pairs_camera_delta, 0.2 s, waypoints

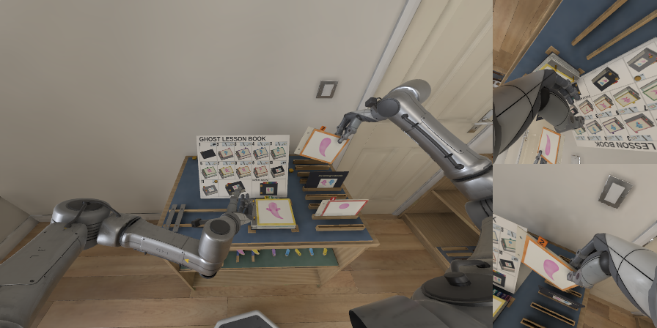R 377 -102 663, -29 77 57, -3 -60 80, 0, tips 17 41 134, 25 57 136, 7 56 134, -11 55 132. L -16 111 616, 15 -72 67, -37 -67 -64, 36, tips 14 -25 134, 26 -77 135, 7 -77 135, -11 -43 71. Base. Head -12 41. Camera 1462, 0 -75 -67

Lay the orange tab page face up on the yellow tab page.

R: position x=-14 y=+11 z=-8 rotation rx=-1.6 ry=-2.7 rz=+3.0 thumb thumb_x=+3 thumb_y=+26 thumb_z=-11 index index_x=-3 index_y=-14 index_z=-6 middle middle_x=-1 middle_y=-7 middle_z=-4 ring ring_x=+0 ring_y=-4 ring_z=-1 | L: position x=+0 y=-4 z=-1 rotation rx=+5.4 ry=-0.3 rz=+7.1 grip=+1 thumb thumb_x=-1 thumb_y=+0 thumb_z=+0 middle middle_x=+0 middle_y=-1 middle_z=+0 ring ring_x=+0 ring_y=+0 ring_z=-1 | base forward=+0 left=+0 turn_left=+0.0
